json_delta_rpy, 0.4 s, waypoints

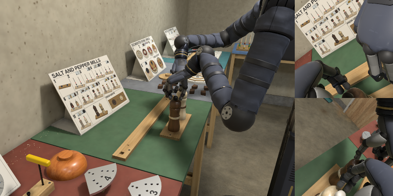R 405 -28 178, 0 0 -100, -32 95 0, 27, tips 15 25 124, 24 68 125, 6 67 125, -10 40 66, -22 39 60. L 398 92 178, 0 0 -100, -99 -14 0, 28, tips 15 -25 125, 24 -68 125, 7 -68 125, -10 -41 66, -21 -39 60. Base. Camera 120 1014 579, 38 -84 -39, -91 -41 2

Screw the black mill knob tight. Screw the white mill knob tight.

{"right": {"position": {"x": 0.1, "y": -0.4, "z": -0.2}, "rotation": {"roll": 0.0, "pitch": 0.1, "yaw": -0.1}, "grip": 0.19, "thumb": {"thumb_x": 0.0, "thumb_y": 5.0, "thumb_z": 0.0}, "index": {"index_x": 0.0, "index_y": -6.0, "index_z": 0.0}, "middle": {"middle_x": 0.0, "middle_y": -4.0, "middle_z": 0.0}, "ring": {"ring_x": 0.0, "ring_y": 0.0, "ring_z": 0.1}, "little": {"little_x": 0.8, "little_y": -0.3, "little_z": -0.6}}, "left": {"position": {"x": 0.1, "y": -0.3, "z": -0.1}, "rotation": {"roll": 0.2, "pitch": 0.0, "yaw": 0.0}, "grip": 0.19, "thumb": {"thumb_x": 0.0, "thumb_y": -6.0, "thumb_z": 0.0}, "index": {"index_x": 0.0, "index_y": 5.0, "index_z": 0.0}, "middle": {"middle_x": 0.0, "middle_y": 4.0, "middle_z": 0.0}, "ring": {"ring_x": -0.1, "ring_y": 0.0, "ring_z": 0.1}, "little": {"little_x": -0.2, "little_y": -0.2, "little_z": -0.5}}}
